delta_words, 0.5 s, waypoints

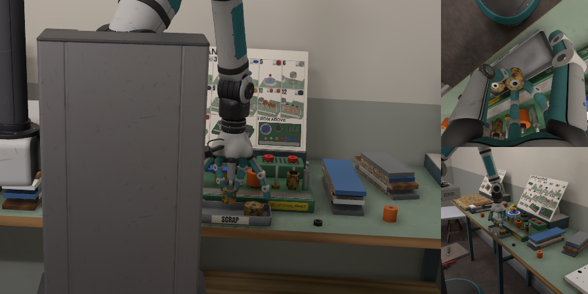R 54 604 1550, 0 100 -1, 2 1 100, 29, tips 0 -22 146, 89 -29 145, 14 18 146, -12 18 146, -89 -29 145. Base. Camera 646, 2 31 95, 100 -5 0

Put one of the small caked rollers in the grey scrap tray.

R right 2 down 37 tipaway 0 close 15t500509496i500500500m495492496r504495497l500500500
